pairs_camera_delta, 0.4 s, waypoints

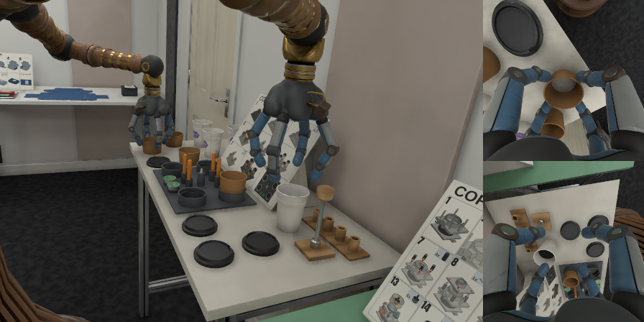R 97 11 745, -8 94 33, -87 -23 44, 101, tips 0 -60 179, 60 0 178, 0 60 179, -60 0 178. L -348 -79 1378, -8 94 32, -86 10 -51, 73, tips 0 47 179, 46 0 178, 0 -46 178, -46 0 178. Base. Camera 453, 9 -94 -33

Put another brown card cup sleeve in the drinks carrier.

R: position x=+1 y=+0 z=-1 rotation rx=-0.3 ry=+0.0 rz=+0.2 grip=+1 thumb thumb_x=+0 thumb_y=+0 thumb_z=+0 index index_x=+0 index_y=+0 index_z=+0 middle middle_x=+0 middle_y=+0 middle_z=+0 ring ring_x=+0 ring_y=+0 ring_z=+0 | L: position x=+5 y=-25 z=-15 rotation rx=+0.3 ry=-0.6 rz=+0.2 grip=-16 thumb thumb_x=+0 thumb_y=-5 thumb_z=-1 index index_x=-7 index_y=+0 index_z=-2 middle middle_x=+0 middle_y=+6 middle_z=-2 ring ring_x=+7 ring_y=+0 ring_z=-2 | base forward=+0 left=+0 turn_left=+0.0
